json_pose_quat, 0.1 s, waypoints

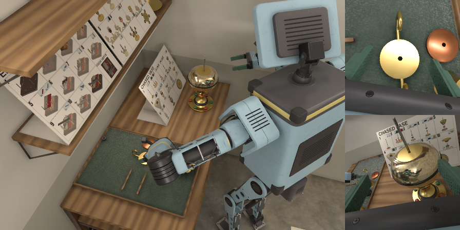R 462 -96 324, 53 81 -25, 79 -58 -20, 110. L 351 518 60, 56 25 -79, 41 -91 0, 91. Base. Camera -439 818 1274, 58 -34 -74, -51 -86 -1
{"right": {"position": [0.462, -0.096, 0.324], "rotation": [0.345, -0.731, -0.304, -0.504], "gripper": 0.110}, "left": {"position": [0.351, 0.518, 0.060], "rotation": [0.065, -0.926, -0.199, -0.316], "gripper": 0.091}, "base": [0.000, 0.000, 0.000]}

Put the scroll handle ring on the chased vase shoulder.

{"right": {"position": [0.462, -0.095, 0.323]}, "left": {"position": [0.351, 0.517, 0.058], "rotation": [0.064, -0.926, -0.196, -0.316]}, "base": [0.000, 0.000, -0.001]}
